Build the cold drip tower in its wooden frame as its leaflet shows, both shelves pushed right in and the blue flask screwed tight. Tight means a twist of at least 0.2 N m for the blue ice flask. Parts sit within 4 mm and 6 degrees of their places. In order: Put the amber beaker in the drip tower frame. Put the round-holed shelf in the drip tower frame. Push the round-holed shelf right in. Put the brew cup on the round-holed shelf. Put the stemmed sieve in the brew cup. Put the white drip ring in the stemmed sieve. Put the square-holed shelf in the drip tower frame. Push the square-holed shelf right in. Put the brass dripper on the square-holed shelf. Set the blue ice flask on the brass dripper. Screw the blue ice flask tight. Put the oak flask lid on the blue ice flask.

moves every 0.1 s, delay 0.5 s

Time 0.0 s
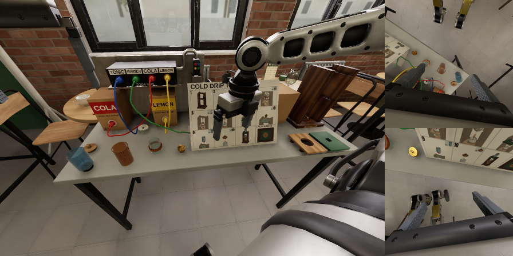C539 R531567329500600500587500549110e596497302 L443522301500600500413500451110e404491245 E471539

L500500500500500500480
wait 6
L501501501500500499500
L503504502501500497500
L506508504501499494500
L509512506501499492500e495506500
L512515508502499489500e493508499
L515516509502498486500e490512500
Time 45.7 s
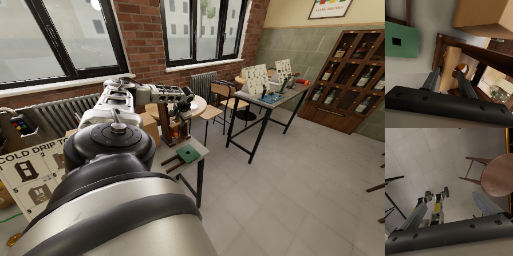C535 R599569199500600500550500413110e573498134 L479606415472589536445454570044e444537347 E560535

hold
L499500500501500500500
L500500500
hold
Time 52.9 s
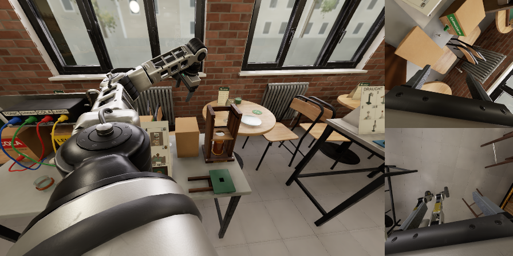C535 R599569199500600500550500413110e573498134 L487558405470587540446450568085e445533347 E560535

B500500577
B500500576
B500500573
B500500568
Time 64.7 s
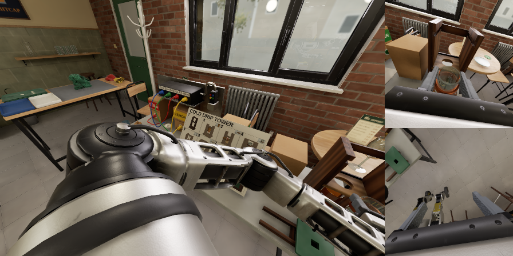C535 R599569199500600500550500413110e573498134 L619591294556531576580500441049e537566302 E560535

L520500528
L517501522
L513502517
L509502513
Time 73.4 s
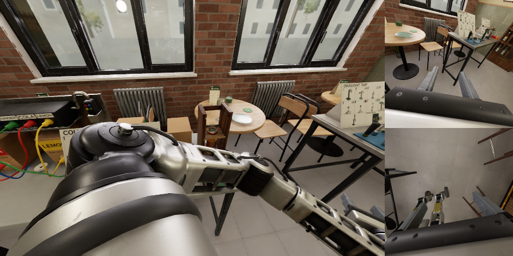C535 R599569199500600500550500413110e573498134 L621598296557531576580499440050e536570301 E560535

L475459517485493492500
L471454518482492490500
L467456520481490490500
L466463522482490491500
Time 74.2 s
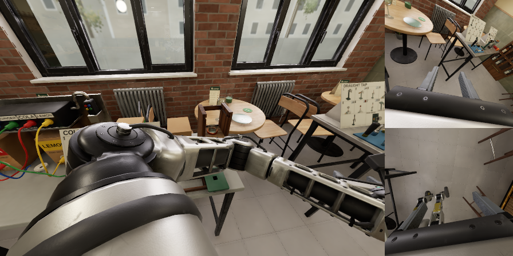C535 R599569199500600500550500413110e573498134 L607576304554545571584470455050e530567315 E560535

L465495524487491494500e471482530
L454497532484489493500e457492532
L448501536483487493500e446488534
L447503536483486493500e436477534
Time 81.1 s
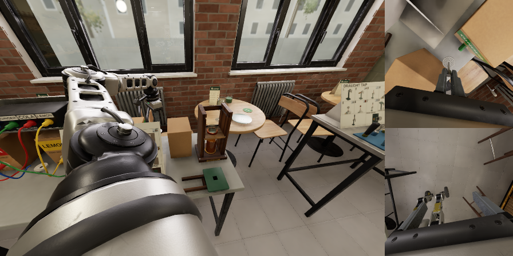C535 R599569199500600500550500413110e573498134 L449595405500600501438499579011e428528337 E560535

L509460497499504500500
L508475497500503500500
L508481497500502500500e508498505
L507482497500502500500e505488502
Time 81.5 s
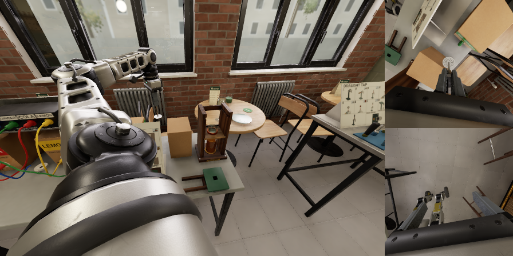C535 R599569199500600500550500413110e573498134 L453565403500600501445499584011e428525337 E560535

L508482496500502500500e502482498
L516476493500503499500e504477498
L525470489500505499500e506470496
L534473484500506500500e507465493
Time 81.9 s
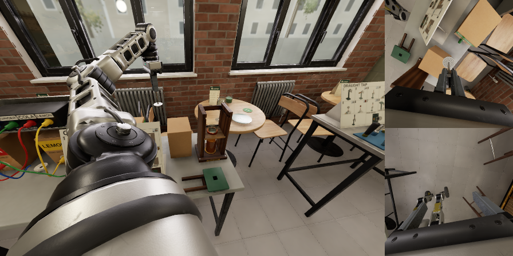C535 R599569199500600500550500413110e573498134 L456552402500600501449499586011e432527340 E560535

L541480480500505500500e507463489
L547488477500505500500e510463489
L551495476500505499500e513469492
L553500474500505499500e515479496
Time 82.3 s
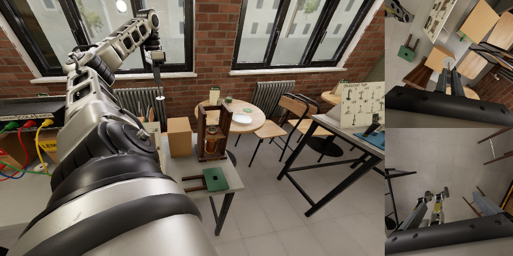C535 R599569199500600500550500413110e573498134 L464540398500600501453499588011e435516339 E560535

L553502473500505499500e517485500
L553502473500505499500e521485501
L552503475500505499500
L549510478500505499500
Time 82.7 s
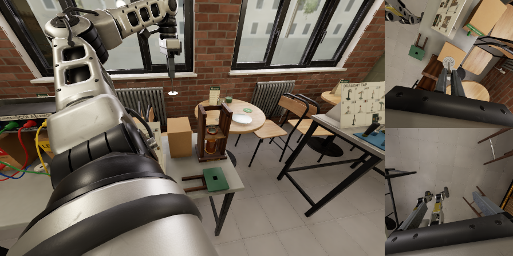C535 R599569199500600500550500413110e573498134 L481534390499600502460498592011e438503336 E560535

L544518481500505499500
L535528484500505499500
L528537486500505499500
L521546489500505499500
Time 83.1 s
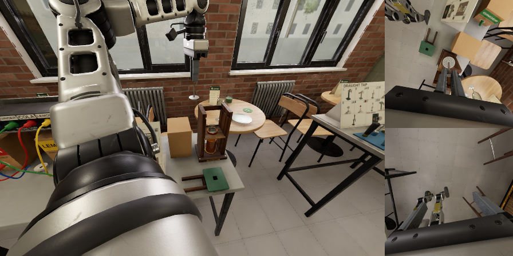C535 R599569199500600500550500413110e573498134 L507535377499600502468498595011e449493335 E560535

L517553493501505500500
L513553495501504500500
L510546496500504499500
L507533498500503499500
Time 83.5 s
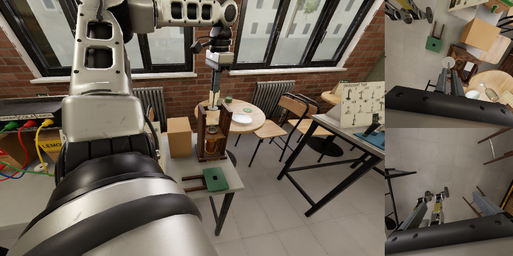C535 R599569199500600500550500413110e573498134 L524547369499600502476498597011e458492338 E560535

L504521499
L502510500500501500500
L500503500
hold
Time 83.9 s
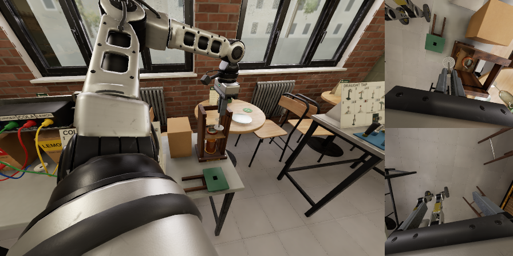C535 R599569199500600500550500413110e573498134 L530569366499600502483498598011e464497342 E560535

L500500500
hold
hold
L499500507
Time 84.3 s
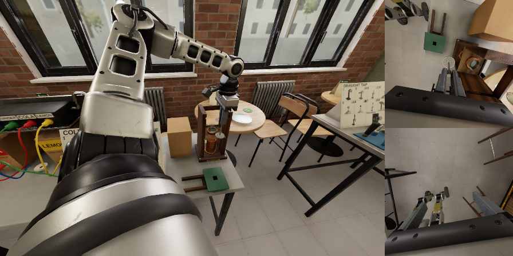C535 R599569199500600500550500413110e573498134 L531575366500600502485498599011e466498344 E560535

L498501514
L496503525
L494503533501500500500
L493504536
L495504534
L496504528
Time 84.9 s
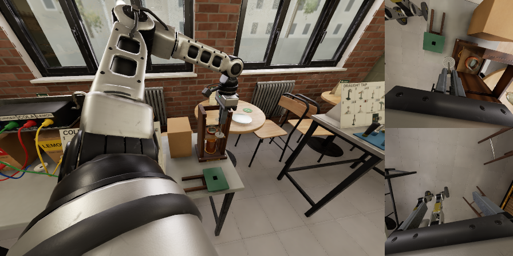C535 R599569199500600500550500413110e573498134 L531575369500600502485498599011e466499344 E560535

L497502522
L498501517
L499501511
L499501506
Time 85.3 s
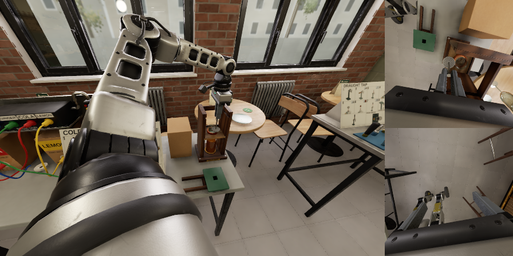C535 R599569199500600500550500413110e573498134 L528577384500600503485497599011e469503346 E560535

hold
hold
hold
hold
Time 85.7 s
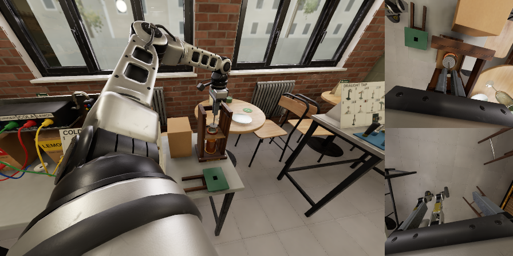C535 R599569199500600500550500413110e573498134 L527578392500600503485497599011e472506347 E560535

L500501500
L500502500
L500503500
L500504500
L500505500
L500505500
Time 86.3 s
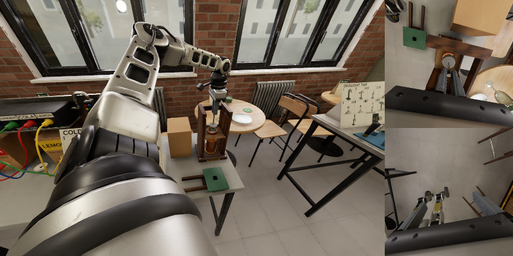C535 R599569199500600500550500413110e573498134 L527578392500600503485497599011e472506348 E560535

L500505500
L500505500
L500505500
L500505500
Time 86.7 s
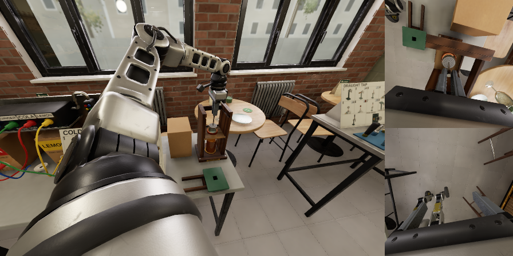C535 R599569199500600500550500413110e573498134 L527580392500600503485497599011e472506348 E560535

L500505500
L501505500
L501505500
L500505500
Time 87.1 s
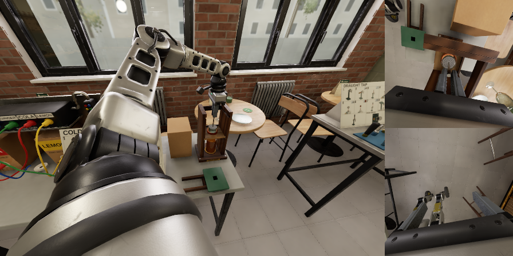C535 R599569199500600500550500413110e573498134 L527582392500600503485497599011e472507348 E560535

L499505500
L499506500
L499506500
L500505500
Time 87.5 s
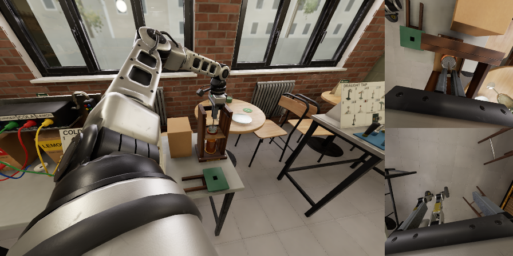C535 R599569199500600500550500413110e573498134 L527584392500600503485497599011e473508348 E560535

L500505500
L500505500
L500506500
L500506500
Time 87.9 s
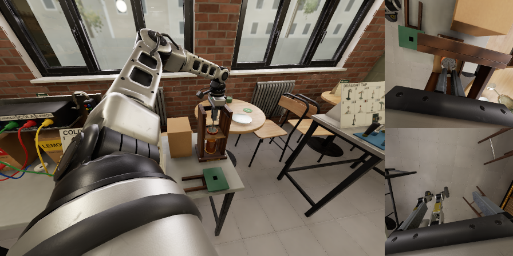C535 R599569199500600500550500413110e573498134 L527587392500600503485497599011e473509349 E560535

L500505501
L500504501
L500505500
L500506500
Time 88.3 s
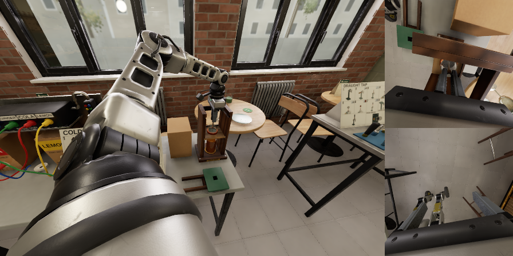C535 R599569199500600500550500413110e573498134 L527589392500600503485497599011e473510349 E560535

L500506500
L500505500
L500505500
L501505500
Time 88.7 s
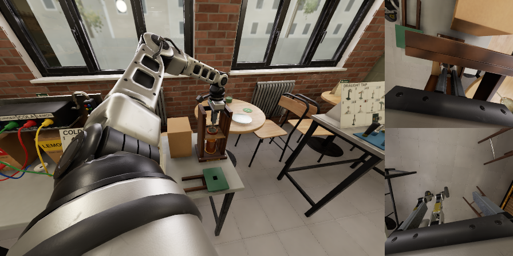C535 R599569199500600500550500413110e573498134 L527592392500600503485497599011e474511350 E560535

L500500500
hold
hold
hold
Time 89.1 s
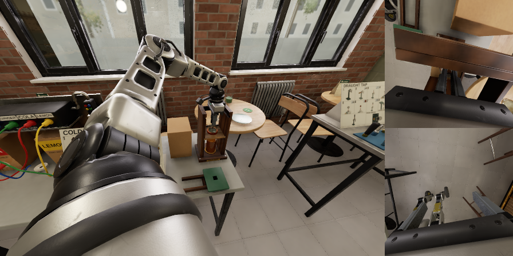C535 R599569199500600500550500413110e573498134 L527594392500600503485497599011e474512350 E560535

hold
hold
L500500500500500500519
hold
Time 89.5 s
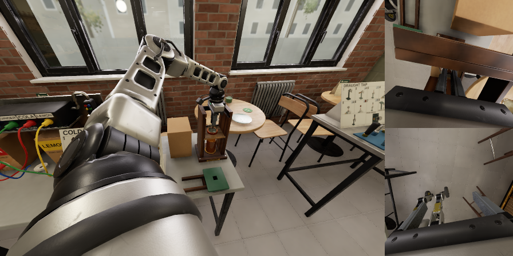C535 R599569199500600500550500413110e573498134 L527594392500600503485497599011e474512350 E560535

hold
hold
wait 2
L500494500
L501487498
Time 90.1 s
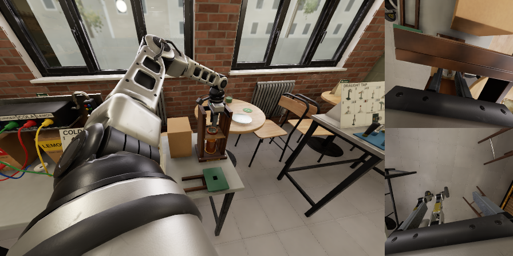C535 R599569199500600500550500413110e573498134 L527594392500600503485497599030e474512350 E560535

L502480491
L503476483
L505478470
L505482458
L505484453
L504485452
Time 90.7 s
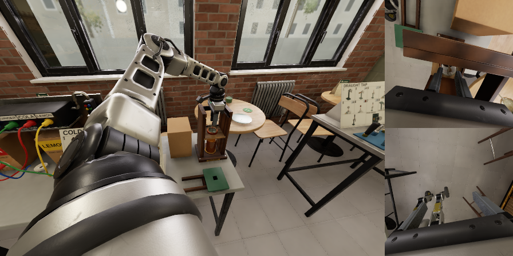C535 R599569199500600500550500413110e573498134 L527591392500600503485497599030e474511349 E560535

L499489451
L494493451499500501535e486487491
L490496453
L489498458
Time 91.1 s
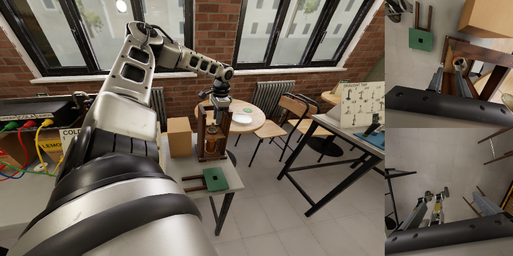C535 R599569199500600500550500413110e573498134 L529581377500600504485497599030e466503346 E560535

L492499470
L495500482
L498500491500500500500
hold
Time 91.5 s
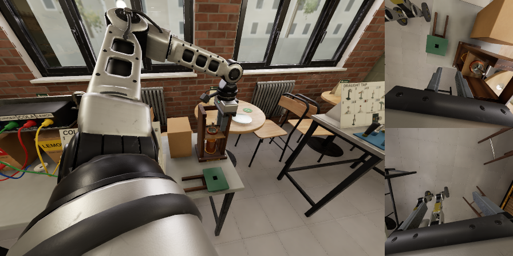C535 R599569199500600500550500413110e573498134 L529577358500600504485496599048e462499343 E560535

L500500500
hold
B500500499
B500500493
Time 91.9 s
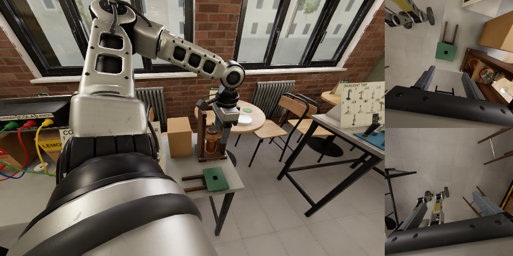C535 R599569199500600500550500413110e573498134 L525576344499600503485497599065e457497341 E560535

B500500484
B500500483
B499500491
B494500498
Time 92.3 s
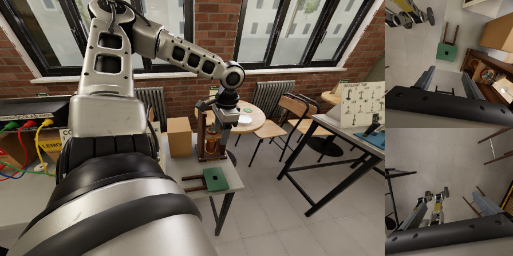C535 R599569199500600500550500413110e573498134 L525576344499600503485496599065e458497341 E560535

B485500501
B475500501
B465500500
B457500499
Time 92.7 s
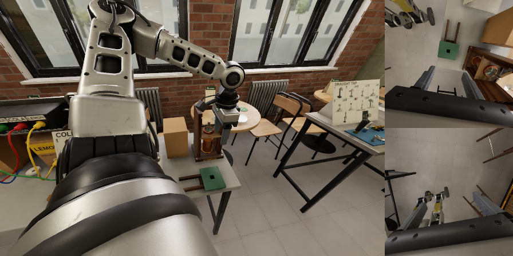C535 R599569199500600500550500413110e573498134 L525576344499600503485497599065e457497341 E560535

B449500499
B443500500
B439500500
B436500500
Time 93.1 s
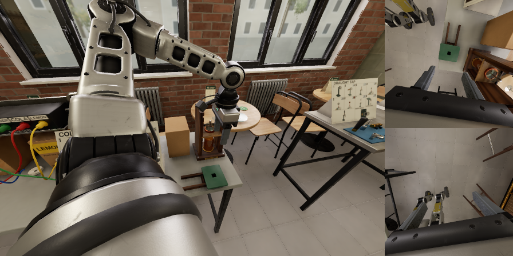C535 R599569199500600500550500413110e573498134 L525576344499600503485497599065e457497341 E560535

B434500500
B433500500
B434500500
B438500500
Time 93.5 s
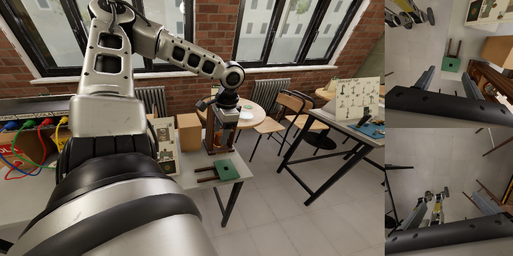C535 R599569199500600500550500413110e573498134 L525576344499600503485497599065e457497341 E560535

B442500499
B448500499
B455500500
B463500500
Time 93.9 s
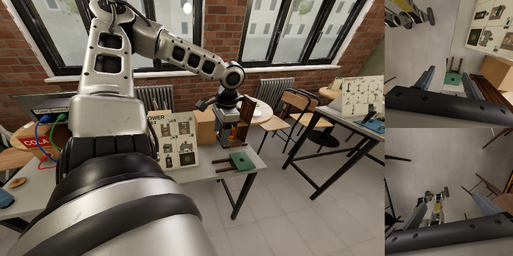C535 R599569199500600500550500413110e573498134 L525576344499600503485497599065e458497341 E560535

B472500500
B481500500
B491500500
B498500506
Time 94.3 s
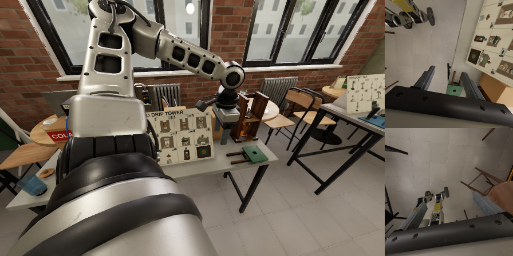C535 R599569199500600500550500413110e571498133 L525576344500600504485496599065e456497340 E560535

B501500521
L500501501 B500500538
R499499501 L498500501 B500500552
B499500560
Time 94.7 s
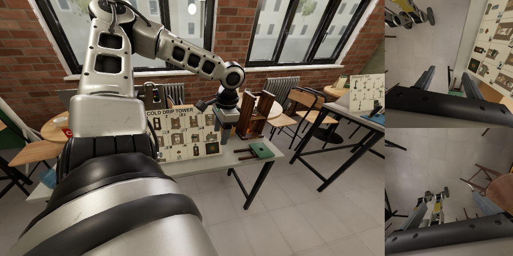C535 R599569199500600500550500413110e573498134 L525576344500600504485496599065e458497341 E560535

R501500501 B499500562
B500500558
B500500548
B500500533
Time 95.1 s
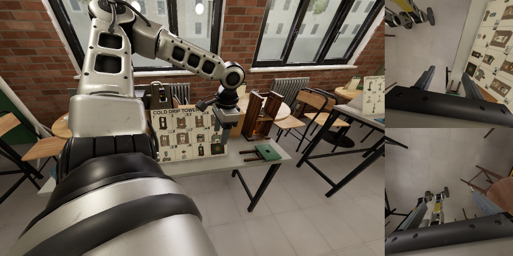C535 R599569199500600500550500413110e573498134 L525576344499600503485496599065e457497341 E560535

B500500515
R499500498 L501500499
hold
hold
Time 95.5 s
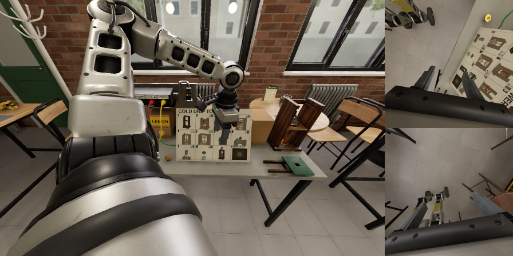C535 R599569200500600500550500413110e575498135 L525576344500600503485497599065e455497340 E560535

hold
L495504503502502500500
L490508506504506501500
L481514510508511501500
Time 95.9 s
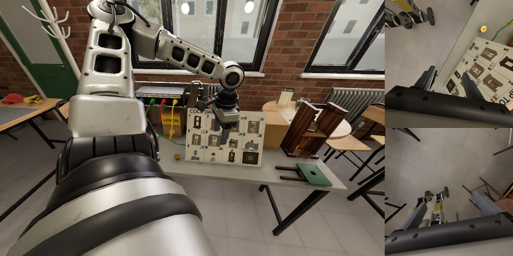C535 R599569199500600500550500413110e573498134 L525576344499600503485497599065e457497341 E560535

L472521514511516502500
L464528518514520504500e475510496
L458532520517523506500e480500491
L456533521518524508500e487492490
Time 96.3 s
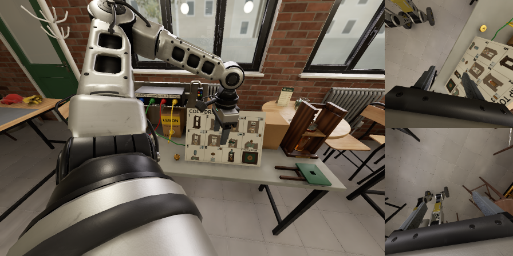C535 R599569199500600500550500413110e573498134 L523577345499600505487494599065e456498341 E560535

L455531523518524510500
L454530524517523511500
L455530524517522513500
L455530521518521514500
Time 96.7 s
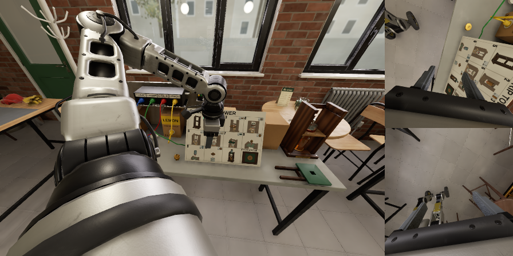C535 R599569199500600500550500413110e573498133 L510588351499597524514477596065e446501339 E560535

L455530520518520515500
L454529522517519517500
L455529523517518519500
L456530522518517520500
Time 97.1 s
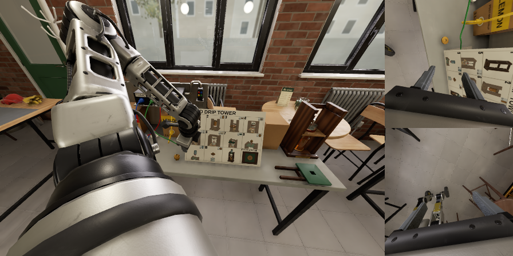C535 R599569199500600500550500413110e573498134 L490602361498587549550459576065e444500338 E560535

L456531522518516520500
L457531522517514520500
L460529522516512521500
L466525524513509518500
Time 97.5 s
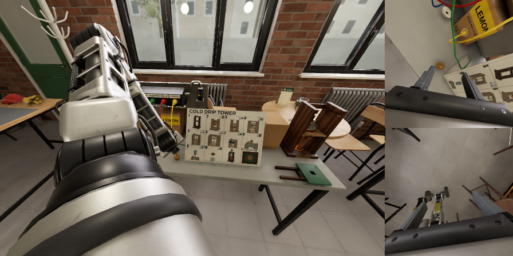C535 R599569199500600500550500413110e573498134 L471615371497571570580459545065e444513343 E560535

L472522526510506514500
L481517529507504510500
L489513531504502506500
L496509533
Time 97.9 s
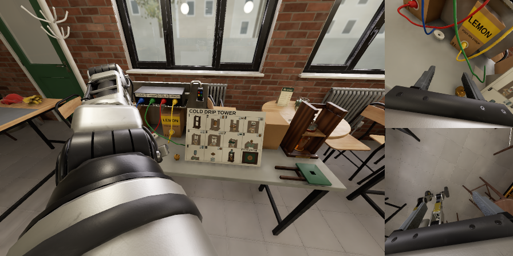C535 R599569199500600500550500413110e573498133 L452629380497550587597479515065e439534344 E560535

L500508533
L501507533
L500507530
L500505523
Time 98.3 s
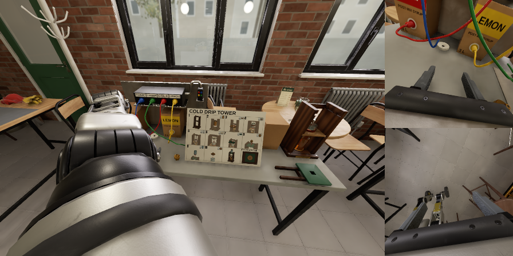C535 R599569199500600500550500413110e573498134 L441638392498537593600496504065e436547342 E560535

L500503515
L500502507
hold
hold
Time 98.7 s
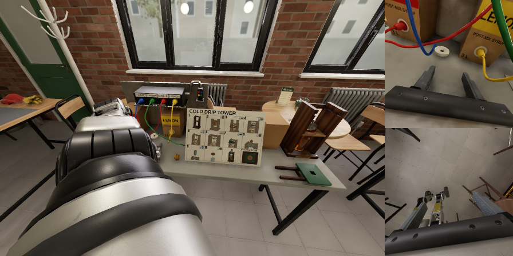C535 R599569199500600500550500413110e573498134 L441641405497536593600497504065e436551341 E560535

hold
L500500502501499500500
L499500504
L498500505500499499500
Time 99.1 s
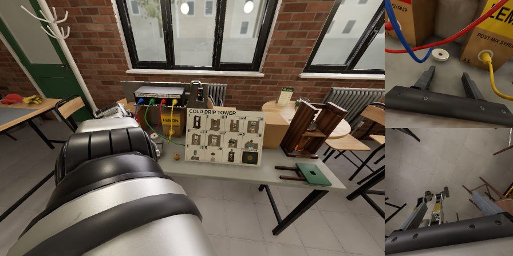C535 R599569199500600500550500413110e573498134 L441643412497536593600497504065e437554340 E560535

L499499505500498499500
L499499505501497499500
L499499505501497498500
L499499505500497498500
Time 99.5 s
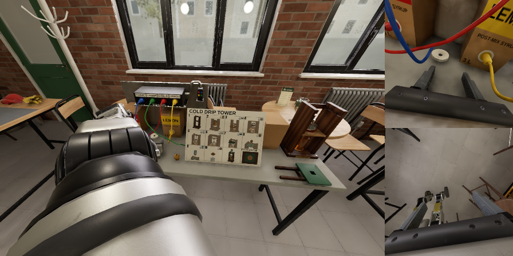C535 R599569199500600500550500413110e573498134 L441643413496535593600497505065e437555340 E560535

L500499506500497499500
L500499506501497499500
L499500505501496498500
L499500505501496498500
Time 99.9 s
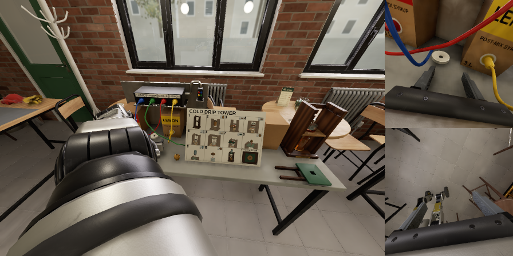C535 R599569199500600500550500413110e573498134 L440643415494535594600496508065e437555340 E560535

L499499505501496498500
L498499505501496498500
L497500505501496498500
L497500505500495498500
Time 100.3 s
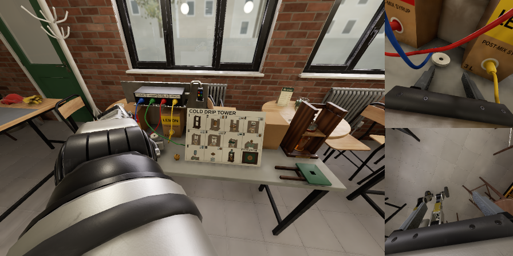C535 R599569199500600500550500413110e573498134 L440642418490534593599493514065e438557340 E560535

L498500505500495499500
L498500505501496499500
L498500505501496499500
L497500505500496500500
